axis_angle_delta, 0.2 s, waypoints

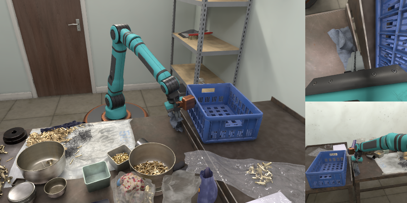R 689 350 810, 0 28 -96, 0 96 28, 2. Camera 1737 -24 1511, -86 18 -47, 20 98 1

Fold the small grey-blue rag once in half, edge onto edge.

position: 0.0 -2.6 -1.4; rotation: -1.00 -0.01 0.00 6.2; gripper: 0.4
